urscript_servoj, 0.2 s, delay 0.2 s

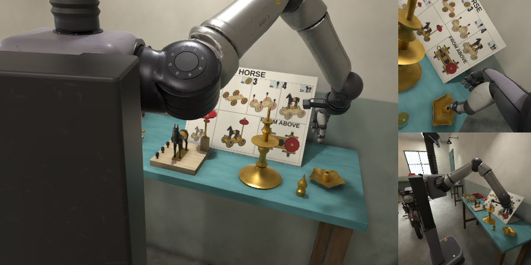R joints 130 30 -45 89 -94 42 66, 435 -504 159, -1 1 -100, 100 -5 -1, 44, tips 12 11 104, 18 67 105, 3 68 105, -10 68 102. Torso joints 838. Base. Camera -428 -206 566, 90 4 -44, 7 -100 4
servoj([2.2623, 0.5247, -0.7784, 1.5507, -1.6406, 0.7319, 1.1510])
rq_move(115)
set_thumb([0.012, 0.011, 0.104])
set_index([0.018, 0.067, 0.105])
set_middle([0.003, 0.068, 0.105])
set_ring([-0.010, 0.068, 0.102])
set_torso([0.838])
set_base([0.000, 0.000, 0.0000])

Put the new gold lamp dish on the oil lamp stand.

servoj([1.9170, 0.7400, -0.5821, 1.2019, -1.5892, 0.6961, 1.1706])
set_middle([0.004, 0.067, 0.105])
set_base([0.000, 0.000, -0.0002])
